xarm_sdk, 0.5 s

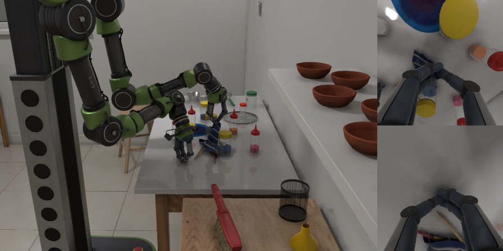R 382 70 14, 0 -1 -100, -67 74 -1, 0, tips 0 -2 142, 12 2 144, -12 3 144. L 509 297 95, 0 0 -100, 88 48 0, 0, tips 0 3 143, 12 -3 145, -12 -6 146. Base. Camera 507 -1347 728, -7 93 -37, 100 7 -1
right.set_servo_cartesian([382.4, 70.3, 14.3, -179.7, -0.3, -137.9])
right.set_gripper_position(0)
right.move_thumb(0.0, -1.7, 142.1)
right.move_index(11.5, 2.3, 144.5)
right.move_middle(-11.5, 2.7, 144.3)
left.set_servo_cartesian([509.5, 297.3, 94.6, -179.9, 0.0, 118.5])
left.set_gripper_position(0)
left.move_thumb(0.0, 3.2, 142.8)
left.move_index(11.5, -2.5, 144.8)
left.move_middle(-11.5, -5.9, 145.8)
base.move(0.0, 0.0, 0.0)

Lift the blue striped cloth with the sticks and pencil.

right.set_servo_cartesian([382.4, 71.3, 17.9, -179.7, -0.4, -137.4])
right.move_thumb(0.0, 7.5, 136.9)
right.move_index(11.5, -5.8, 140.3)
right.move_middle(-11.5, -5.4, 140.3)
left.set_servo_cartesian([509.5, 297.3, 94.4, -179.9, 0.0, 118.5])
left.move_thumb(0.0, -3.7, 139.6)
left.move_index(11.5, 3.3, 141.9)
left.move_middle(-11.5, 2.9, 141.8)
base.move(0.0, -0.1, 0.0)
